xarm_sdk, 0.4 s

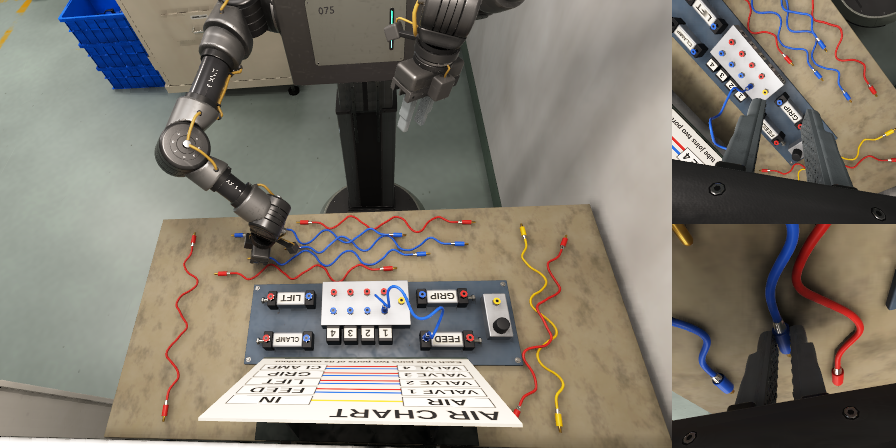R 479 -317 23, 1 -41 -91, 100 4 0, 12. L 420 109 496, 11 -21 -97, -58 78 -23, 30. Base. Camera 948 51 1048, -49 -12 -87, -5 99 -11
right.set_servo_cartesian([478.6, -317.5, 23.3, -179.9, 24.1, 92.1])
right.set_gripper_position(92)
left.set_servo_cartesian([419.9, 108.6, 496.3, -166.6, -2.1, -144.2])
left.set_gripper_position(234)
base.move(0.0, 0.0, 0.0)

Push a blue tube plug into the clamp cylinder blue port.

right.set_servo_cartesian([478.7, -318.5, 63.8, -179.9, 24.1, 92.1])
right.set_gripper_position(1)
left.set_servo_cartesian([419.7, 108.6, 496.4, -166.5, -2.1, -144.2])
base.move(-0.1, 0.0, 0.0)
